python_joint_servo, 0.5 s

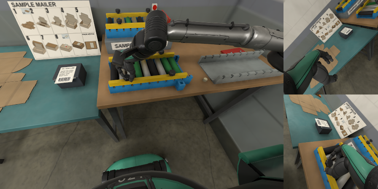R joints 104 44 -91 122 69 -61 43, 460 -12 944, 0 0 -100, 76 64 0, 20, tips 14 22 124, 17 69 125, 7 45 70, -10 42 62, -22 41 56. L joints 141 123 -86 108 97 -100 -23, 274 559 1063, 1 0 -100, -98 19 -1, 46, tips 15 -16 124, 24 -78 126, 7 -77 125, -10 -40 66, -22 -39 59. Torso joints 206. Base. Head -10 45. Camera 151 -14 1243, 57 -12 -81, -17 -98 3
right.servo_j([1.813, 0.773, -1.587, 2.121, 1.203, -1.073, 0.758])
right.gripper.move(0.020)
right.move_thumb(0.014, 0.022, 0.124)
right.move_index(0.017, 0.069, 0.125)
right.move_middle(0.007, 0.045, 0.070)
right.move_ring(-0.010, 0.042, 0.062)
right.move_little(-0.022, 0.041, 0.056)
left.servo_j([2.469, 2.143, -1.495, 1.885, 1.690, -1.750, -0.396])
left.gripper.move(0.046)
left.move_thumb(0.015, -0.016, 0.124)
left.move_index(0.024, -0.078, 0.126)
left.move_middle(0.007, -0.077, 0.125)
left.move_ring(-0.010, -0.040, 0.066)
left.move_little(-0.022, -0.039, 0.059)
torso.move(0.206)
base.move(0.000, 0.000, 0.000)
head.move(-0.174, 0.784)

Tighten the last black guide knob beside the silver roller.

right.servo_j([1.813, 0.772, -1.588, 2.121, 1.202, -1.073, 0.758])
right.gripper.move(0.000)
right.move_thumb(0.004, 0.039, 0.124)
right.move_index(0.028, 0.054, 0.124)
right.move_little(-0.021, 0.041, 0.056)
left.move_thumb(0.015, -0.017, 0.124)
left.move_little(-0.021, -0.039, 0.059)
head.move(-0.177, 0.784)
